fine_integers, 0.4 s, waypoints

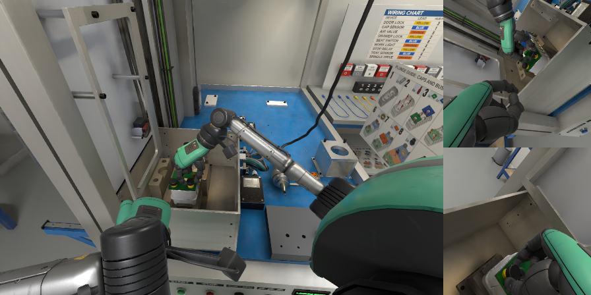R 490 -234 983, 7 -2 -100, 29 96 0, 9, tips 16 30 124, 15 62 125, 6 45 63, -10 41 57, -22 42 51. L 319 -63 1073, 26 25 -93, -83 55 -9, 0, tips 33 -78 95, 29 -110 121, 5 -40 64, -10 -37 59, -22 -38 54. Base. Head -36 36. Camera 83 -51 1437, 65 -47 -60, -58 -81 2
49033,-23404,98346,4513,30404,-108,863,1579,2997,12413,1529,6220,12516,642,4501,6279,-1028,4137,5680,-2180,4151,5120,31900,-6257,107260,-13393,24385,1290,0,3260,-7758,9462,2870,-10956,12125,536,-4029,6431,-969,-3738,5894,-2221,-3775,5405,0,0,0,-6209,6202

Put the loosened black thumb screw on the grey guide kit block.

49078,-23322,98626,4619,30426,-144,0,1500,4496,11917,1740,4735,12025,638,4504,6269,-1055,4138,5692,-2163,4212,5049,31935,-6269,107237,-13360,24449,1304,0,3284,-7791,9504,2935,-10901,12129,538,-4030,6423,-948,-3760,5960,-2208,-3779,5396,3,-35,3,-6208,6198
